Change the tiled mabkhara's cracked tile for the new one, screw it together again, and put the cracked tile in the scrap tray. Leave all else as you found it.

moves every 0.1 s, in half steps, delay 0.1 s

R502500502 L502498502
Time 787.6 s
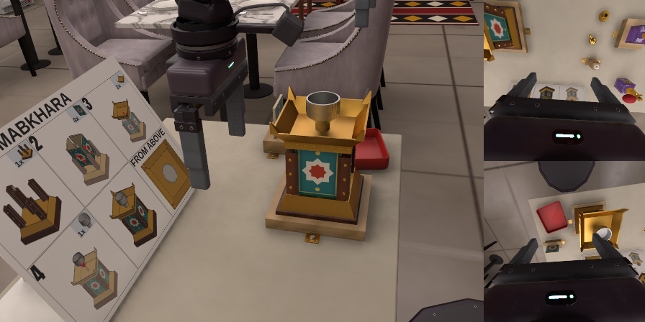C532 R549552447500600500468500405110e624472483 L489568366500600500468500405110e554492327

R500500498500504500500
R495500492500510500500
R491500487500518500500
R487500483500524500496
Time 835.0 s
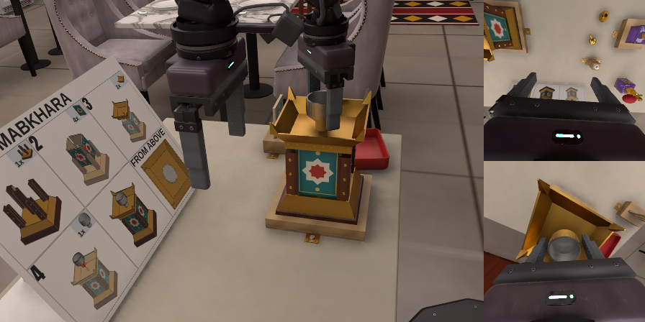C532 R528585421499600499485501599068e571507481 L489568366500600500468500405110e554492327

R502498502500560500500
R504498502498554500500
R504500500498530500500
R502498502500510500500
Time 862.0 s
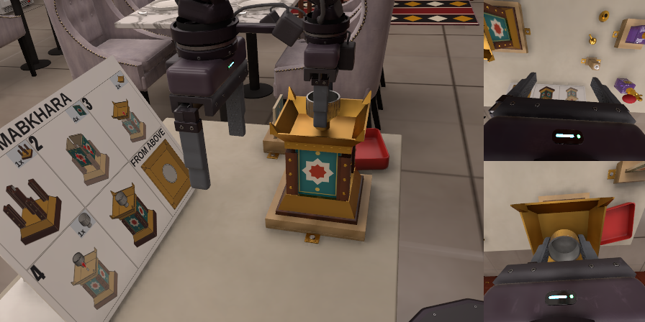C532 R528585421499600499527501596053e570510483 L489568366500600500468500405110e554492327

hold
hold
hold
hold
hold
R504498500
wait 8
R502498502500486500500
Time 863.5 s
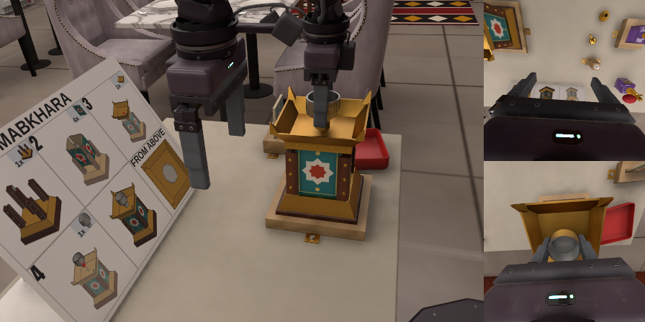C532 R528585421499600499527501596053e570510483 L489568366500600500468500405110e554492327

R502498502500454500500
R504498502500430500500
R504498502500424502500
R502498502500422502500
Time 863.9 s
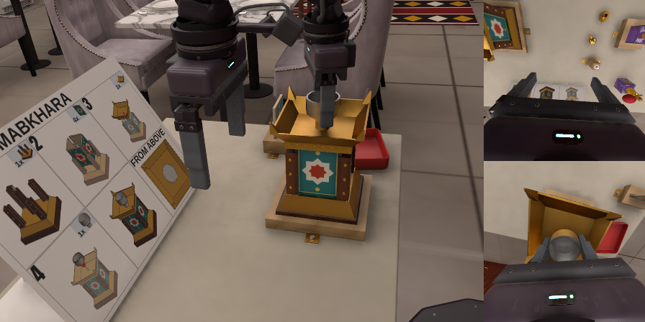C532 R528585421499600499489501599053e571509482 L489568366500600500468500405110e554492327

R502498502500422500500
R502498502500422500500
R502498502500422502500
R502498502500422502500
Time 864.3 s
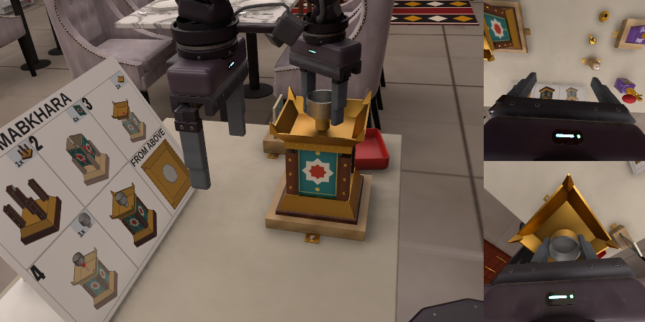C532 R528585421500600498429501571053e572506482 L489568366500600500468500405110e554492327

R502498502500422502500
R502498502500422502500
R502498502500424502500
R502498502500422502500
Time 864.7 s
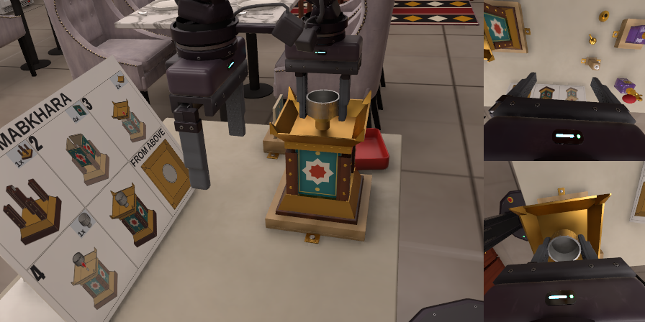C532 R528585421501600498402501519053e574502480 L489568366500600500468500405110e554492327

R502498502500422502500
R502498502500422502500
R502498502500422502500
R502498502500422502500
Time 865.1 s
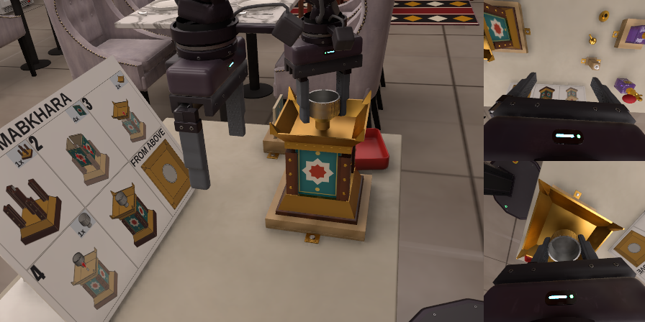C532 R528585421501600499406501467053e576499478 L489568366500600500468500405110e554492327

R502498502500422502500
R502498500500422504500
R502498500500422504500
R502498500500422502500
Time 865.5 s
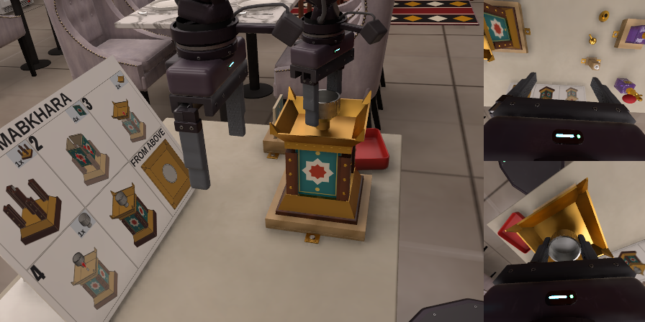C532 R528585421501600500441500419053e579495476 L489568366500600500468500405110e554492327

R502498500500438500500
R502498502500470500500
hold
hold
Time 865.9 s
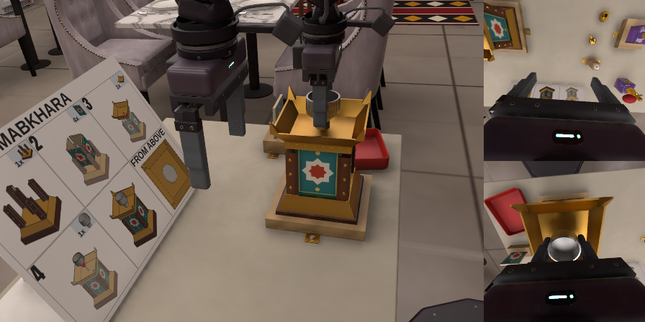C532 R528585421501600500473500404053e582491473 L489568366500600500468500405110e554492327

hold
R502498502500500500500
hold
Re504496494
R502496502
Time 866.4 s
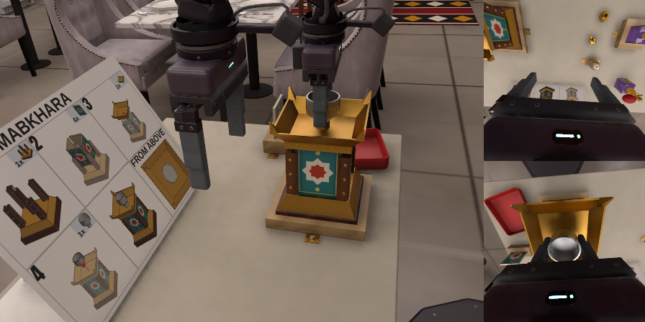C532 R528585421501600500473500404053e582491472 L489568366500600500468500405110e554492327

hold
R502498502
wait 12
R504500502
hold
hold
hold
R502498502500500500515
hold
hold
hold
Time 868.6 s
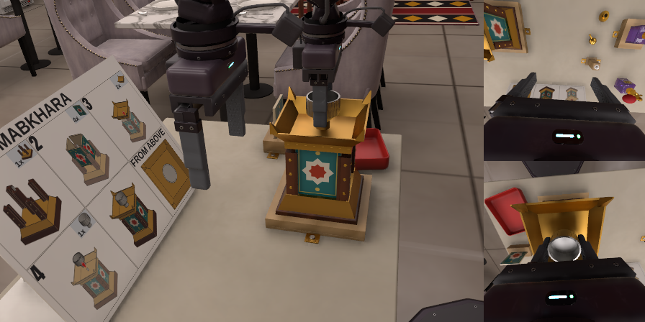C532 R528585421501600500473500404053e583490472 L489568366500600500468500405110e554492327

hold
hold
hold
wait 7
R504500502500510500500
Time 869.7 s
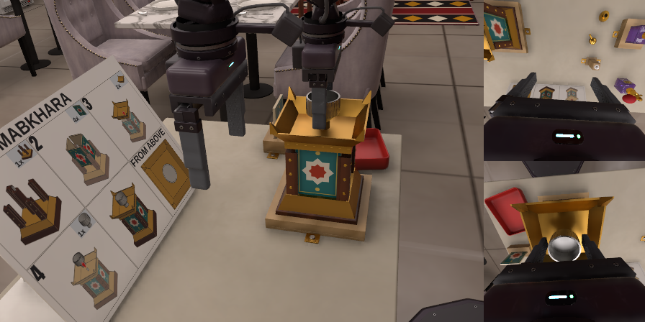C532 R528584421501600500473500404068e583490472 L489568366500600500468500405110e554492327

R504500500500534500500
R504498500500552500500
R502498502500560500500
R502498502500560500500
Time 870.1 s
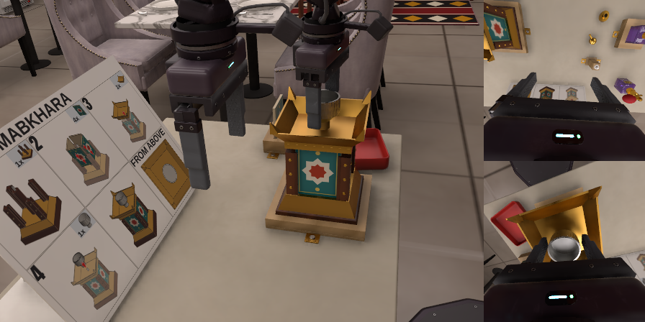C532 R528585421501600500447501415068e581492473 L489568366500600500468500405110e554492327

R502500502498560500500
R502500502498560500500
R504498502500560500500
R502498500500560500500
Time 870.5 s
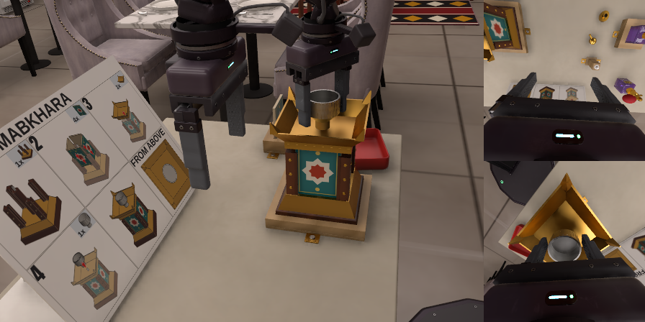C532 R528585421501600499415500448068e579495476 L489568366500600500468500405110e554492327

R502500500500560500500
R502500502500560500500
R504498502500560500500
R504498500500562500500
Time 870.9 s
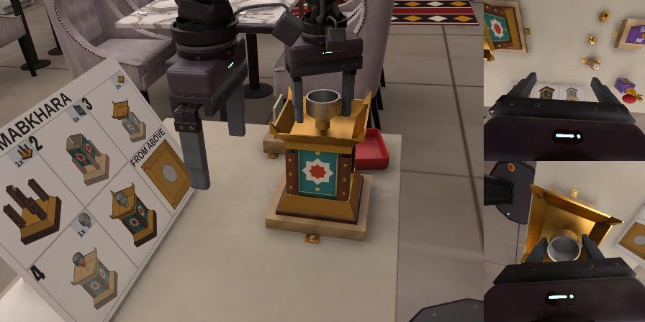C532 R528585421501600498400501498068e576499479 L489568366500600500468500405110e554492327

R502498500500562500500
R502498502500560500500
R502500500498558500500
R504500500498560500500
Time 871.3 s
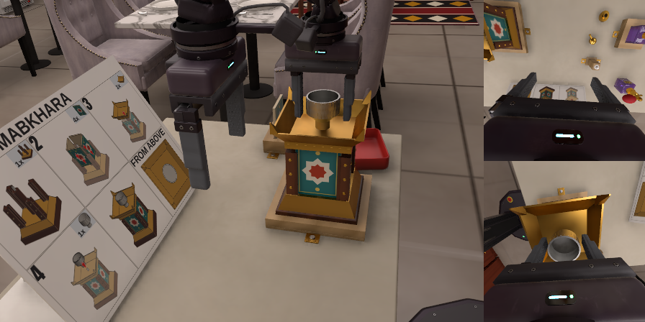C532 R528585421500600498410501543068e574502480 L489568366500600500468500405110e554492327

R502498502500560500500
R502498502500560500500
R504498502500560500500
R504500502500560498500
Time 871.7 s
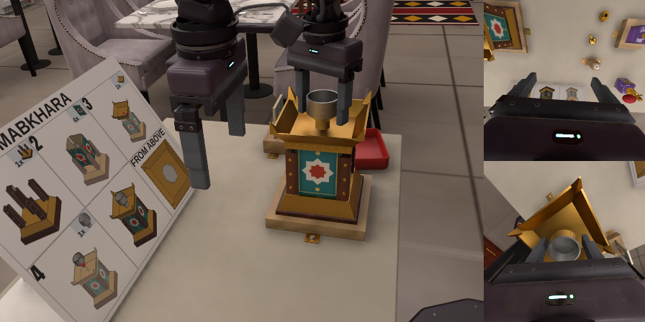C532 R528584421499600498439501579068e572506482 L489568366500600500468500405110e554492327

R502500502500560500500
R502500500500560500500
R504498502500560500500
R504498502500560500500
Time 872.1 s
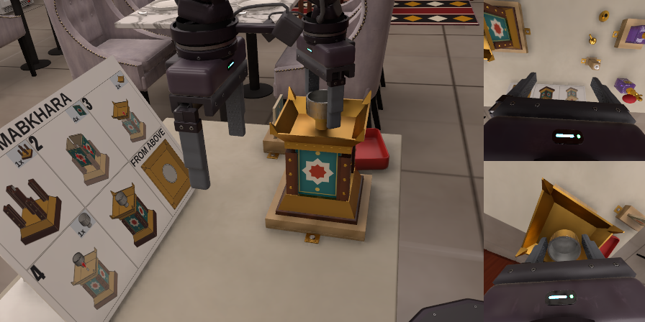C532 R528585421499600498475502597068e571508482 L489568366500600500468500405110e554492327

R504500502500560500500
R502498500498560500500
R502498500500550500500
R502500502500526500500
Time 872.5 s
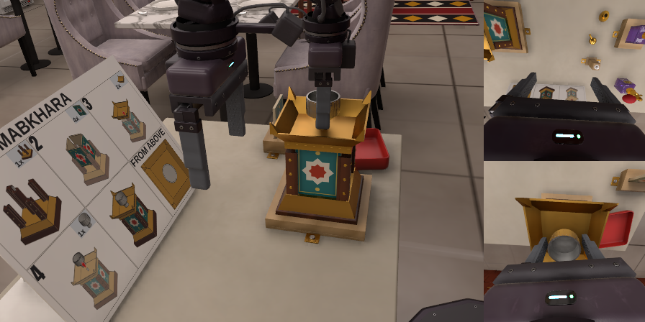C532 R528585421498600498524502597068e570511483 L489568366500600500468500405110e554492327

R502500502500508500500
R502498502
hold
hold
hold
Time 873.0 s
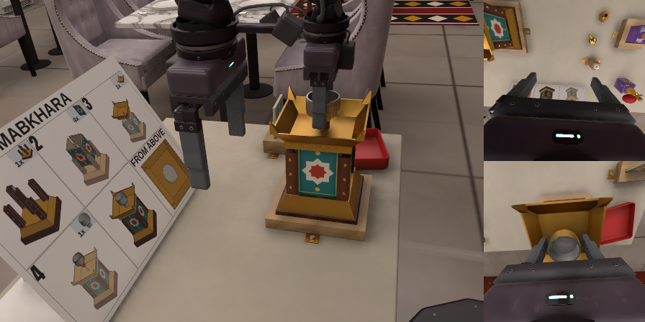C532 R528584421498600499527502596068e570510483 L489568366500600500468500405110e554492327

hold
R502500500500500500493
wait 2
R504498502
R504498502500500500493
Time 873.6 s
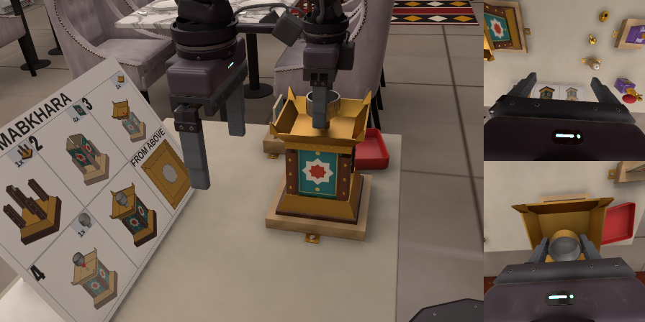C532 R527585421498600499527502596061e570511483 L489568366500600500468500405110e554492327

hold
R502498500500500500493
hold
R502498500498500502493
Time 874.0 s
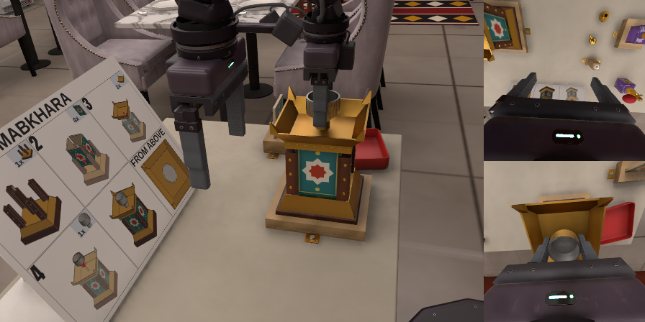C532 R528585421499600499527501596053e570510482 L489568366500600500468500405110e554492327

hold
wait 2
R502498500500498500500
hold
R504498502500500500500
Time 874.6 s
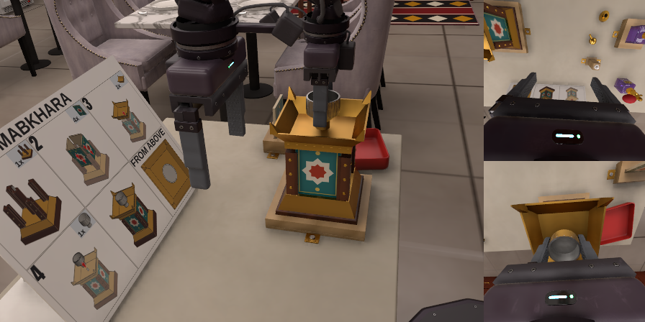C532 R528585421498600499527501596053e570510482 L489568366500600500468500405110e554492327

hold
hold
hold
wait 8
R502498502500488500500
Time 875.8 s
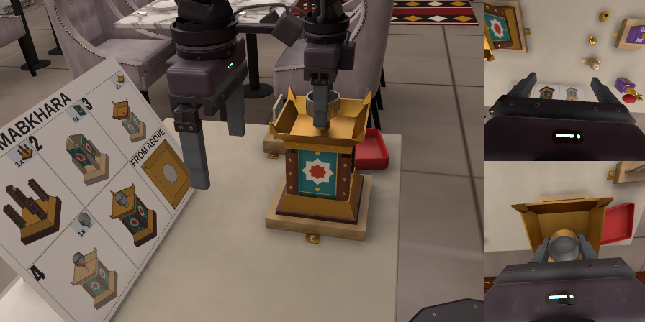C532 R528585421498600499527501596053e570510483 L489568366500600500468500405110e554492327

R502498502500458500500
R504498502500432500500
R504498502500424500500
R504498502500422502500
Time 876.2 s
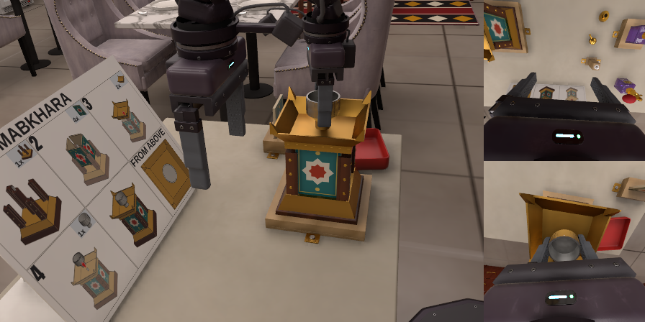C532 R528585421499600499498501600053e571509482 L489568366500600500468500405110e554492327

R502498500500422502500
R502498500500422500500
R502498502500422502500
R502498502500422502500
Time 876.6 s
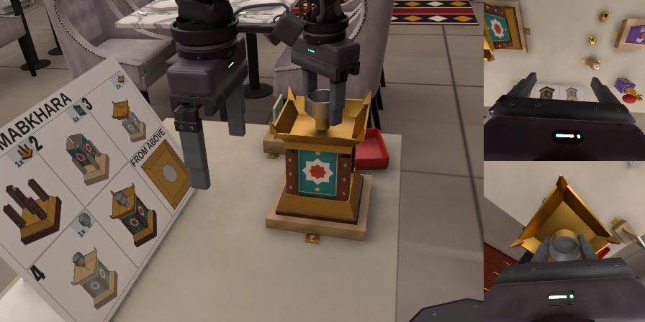C532 R528585421500600498436501577053e573505482 L489568366500600500468500405110e554492327

R502498502502422502500
R502498502502422502500
R502498502500422502500
R502498502500422502500
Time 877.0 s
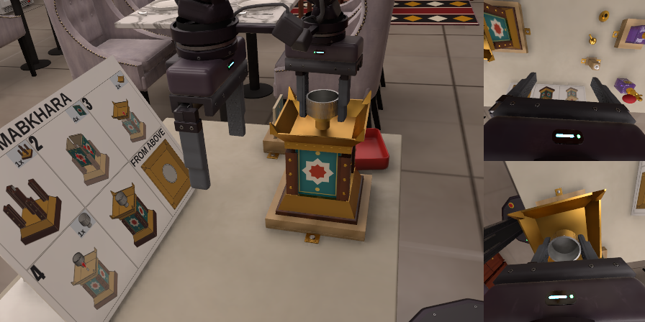C532 R528585421500600498404501528053e574502480 L489568366500600500468500405110e554492327

R502498502500422502500
R502498502500422502500
R502498500500422502500
R502498500500422502500
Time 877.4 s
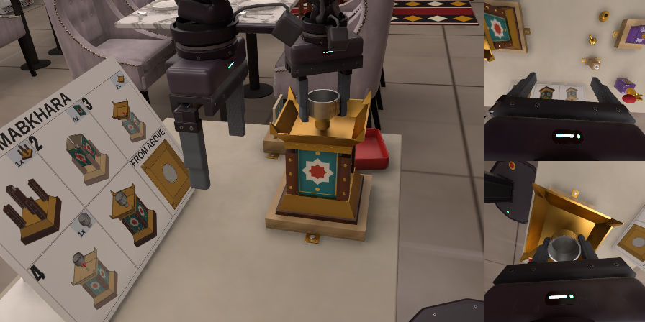C532 R528584421501600499403501476053e576499478 L489568366500600500468500405110e554492327

R502498500500422502500
R502498500500422502500
R502498502498422502500
R502498500498422502500
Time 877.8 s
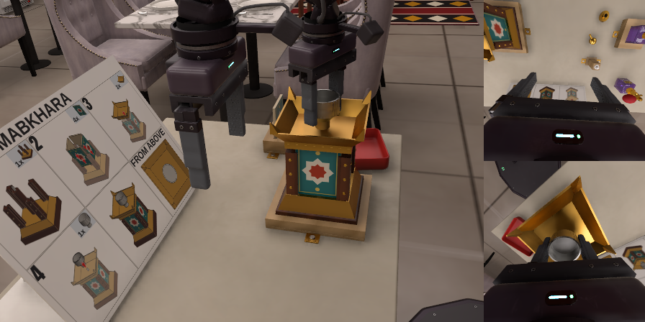C532 R528584421501600500433501425053e579495475 L489568366500600500468500405110e554492327

R502498500500434502500
R502498500498466502500
R502498500498492502500
hold
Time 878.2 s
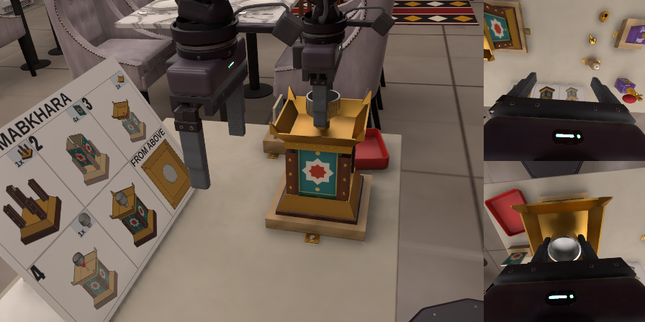C532 R528584421501600500473500404053e581492473 L489568366500600500468500405110e554492327

hold
R502498502500500500500
hold
hold
hold
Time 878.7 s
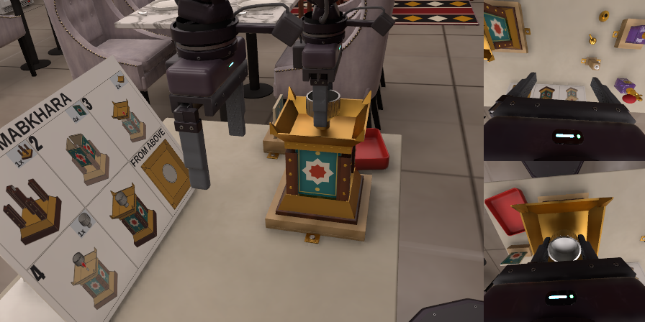C532 R528584421501600500473500404053e582491472 L489568366500600500468500405110e554492327

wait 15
R502498502500500500515
hold
hold
hold
hold
hold
hold
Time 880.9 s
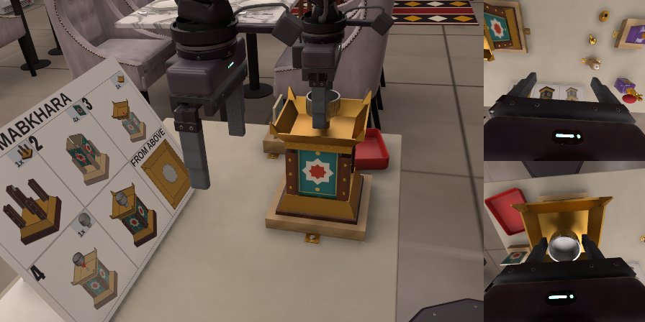C532 R528584421501600500473500404068e582491472 L489568366500600500468500405110e554492327

hold
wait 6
R504500500500506500500
R504500500500528500500
R502498502500550500500
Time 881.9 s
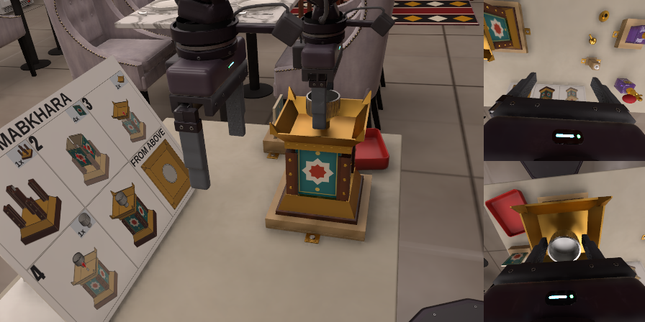C532 R528585421501600500464500407068e581492473 L489568366500600500468500405110e554492327

R502498502500560500500
R502498502498560500500
R504498500498560500500
R504498502500560500500
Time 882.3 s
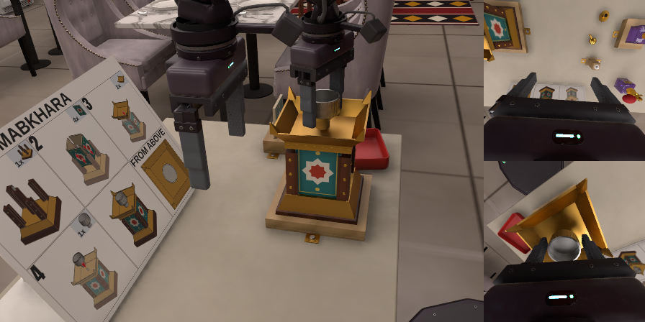C532 R528584421501600499426500432068e579495476 L489568366500600500468500405110e554492327

R502500502500560500500
R502500502500560500500
R502498502500560500500
R502498500500560500500
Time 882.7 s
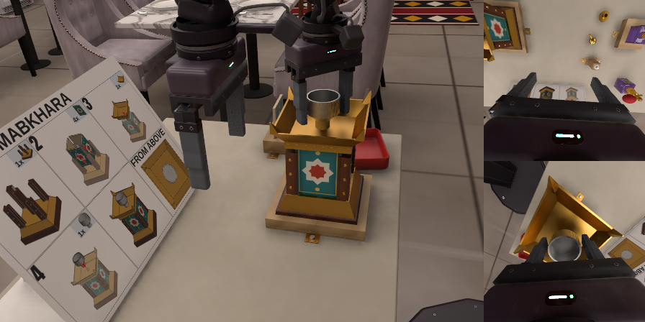C532 R528584421501600498404500473068e577498478 L489568366500600500468500405110e554492327

R502500500500560500500
R502500500500560500500
R504498500498560500500
R502498502498560500500
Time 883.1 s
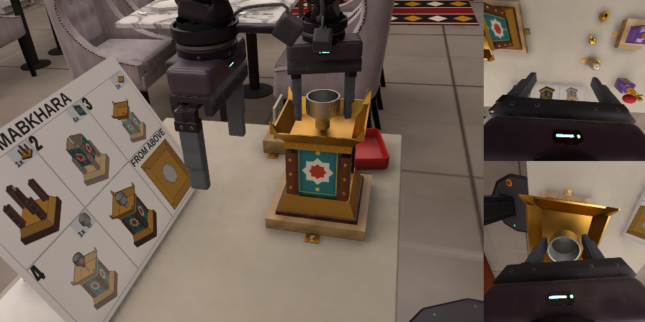C532 R528584421500600498401501513068e575501479 L489568366500600500468500405110e554492327

R504498502500560500500
R502498500500560500500
R504500502500560498500
R502500502500560500500
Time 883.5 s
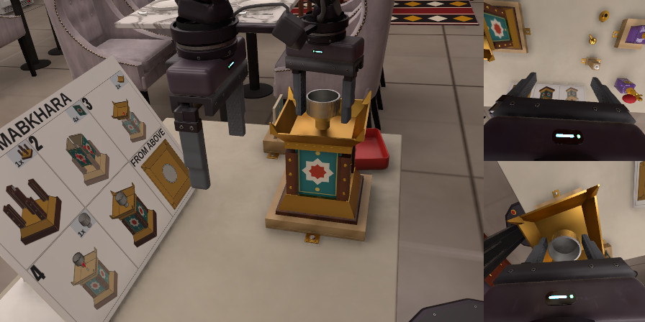C532 R528584421500600497417501556068e573504481 L489568366500600500468500405110e554492327

R502500502500560500500
R504498502500560500500
R502498500500560500500
R502500500500560500500
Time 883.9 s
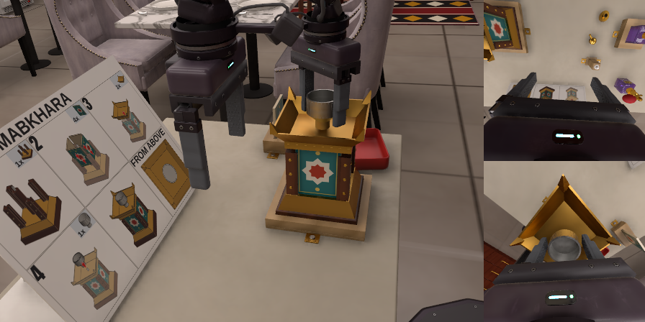C532 R528584421499600498457501590068e571507482 L489568366500600500468500405110e554492327

R502498500500560500500
R504498502500560500500
R502498502498560500500
R502500504498560500500
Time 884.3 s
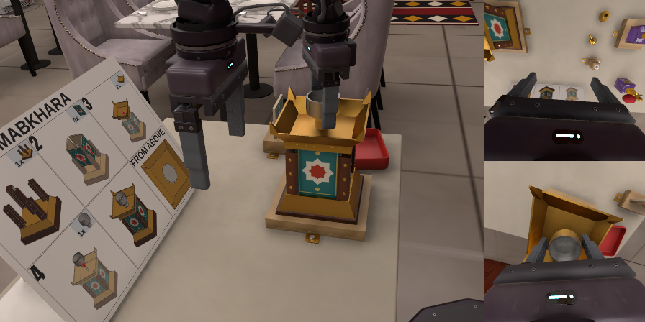C532 R528584421498600498501502600068e570510483 L489568366500600500468500405110e554492327

R502500502500554500500
R504498500500532500500
R504498500500510500500
hold
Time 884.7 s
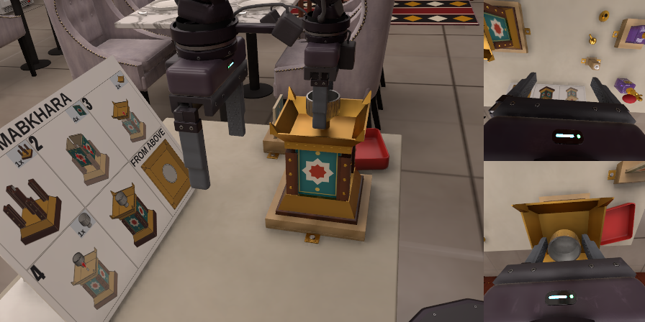C532 R528584421498600499527502596068e570510483 L489568366500600500468500405110e554492327

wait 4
R502498502500500500493
hold
hold
hold
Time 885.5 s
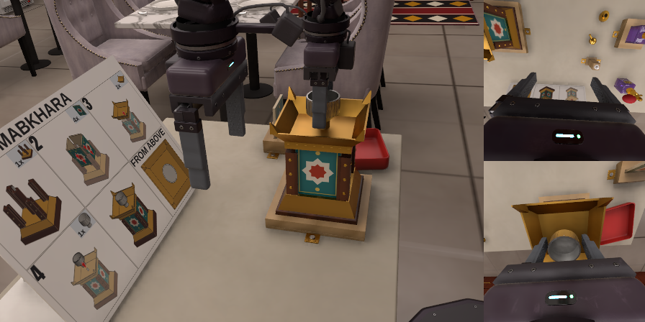C532 R528584421498600499527502596061e570510483 L489568366500600500468500405110e554492327

R504500500500500500493
hold
R504498502500500500493
R502498502
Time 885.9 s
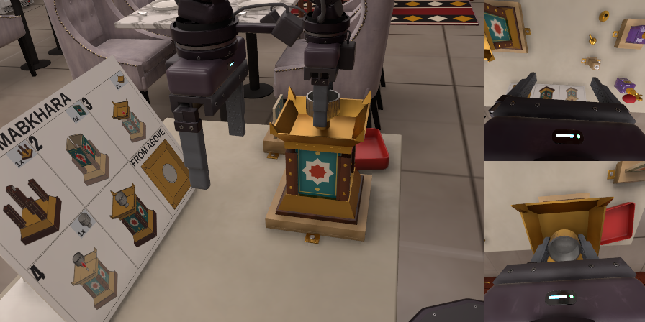C532 R528584421498600499527502596054e570510483 L489568366500600500468500405110e554492327

R502498500500500500493
hold
hold
hold
hold
R502498502
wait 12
R504498502498492500500
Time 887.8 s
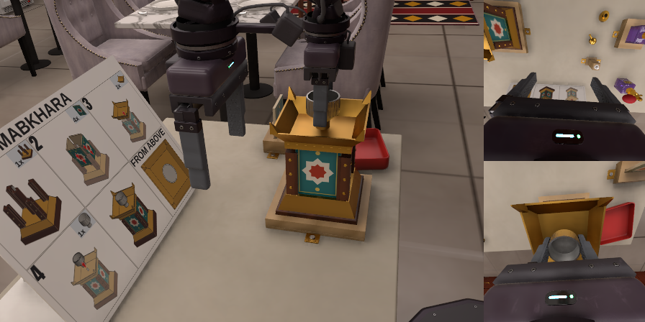C532 R528584421498600499527501596053e570510483 L489568366500600500468500405110e554492327

R504498502500464502500
R504498500500436502500
R504498500500424500500
R504498502500422500500
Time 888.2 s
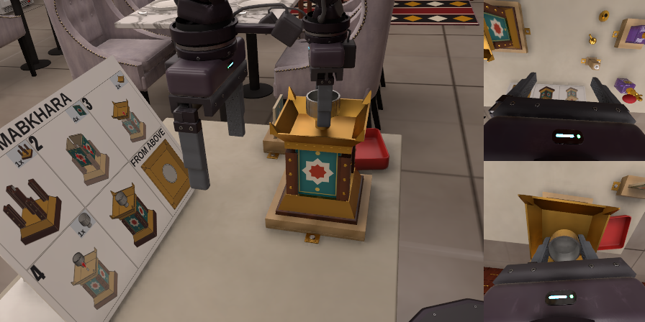C532 R528584421498600499501501600053e571509483 L489568366500600500468500405110e554492327

R504498502500422500500
R504498502500422502500
R504498502500422502500
R504498500500422500500
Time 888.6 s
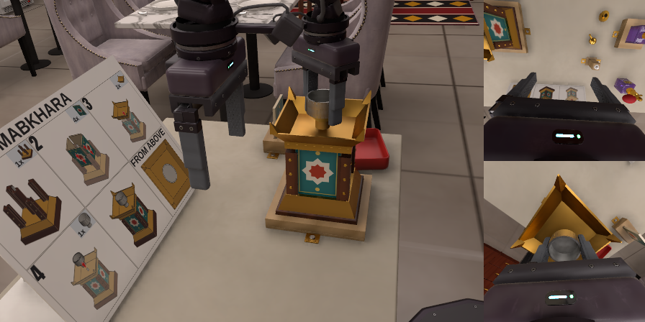C532 R528584421499600498445501583053e572506482 L489568366500600500468500405110e554492327

R504498502500422500500
R504498502500422502500
R502498502500422502500
R502498502500422502500
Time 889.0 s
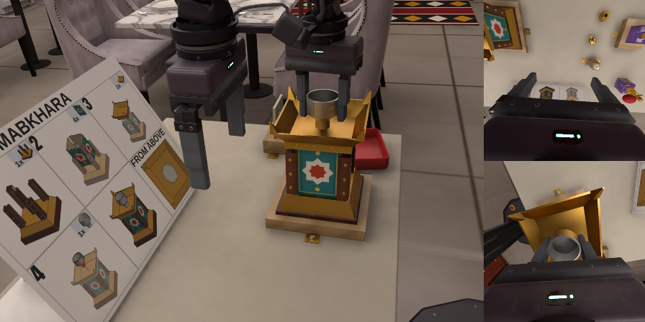C532 R528584421500600498405501531053e574502481 L489568366500600500468500405110e554492327

R502498502500422502500
R502498502500422502500
R502498502500422502500
R502498502500422502500
